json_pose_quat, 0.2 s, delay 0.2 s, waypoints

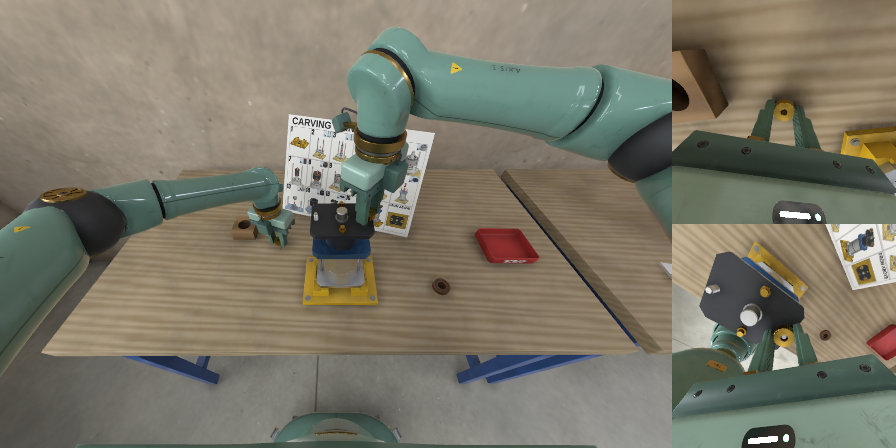R 453 -58 256, 0 0 -100, 76 -65 0, 27. L 573 172 16, 0 0 -100, -35 -94 0, 27. Base. Head 0 48. Camera 164 1 545, 67 0 -74, 0 -100 0
{"right": {"position": [0.453, -0.058, 0.256], "rotation": [0.000, -0.907, -0.420, 0.001], "gripper": 0.027}, "left": {"position": [0.573, 0.172, 0.016], "rotation": [0.001, -0.984, 0.178, 0.002], "gripper": 0.027}, "base": [0.000, 0.000, 0.000], "head": [0.001, 0.839]}

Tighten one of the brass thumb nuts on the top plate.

{"right": {"position": [0.452, -0.058, 0.256], "rotation": [0.000, -0.858, -0.513, 0.001], "gripper": 0.037}, "left": {"position": [0.574, 0.172, 0.016], "gripper": 0.000}}
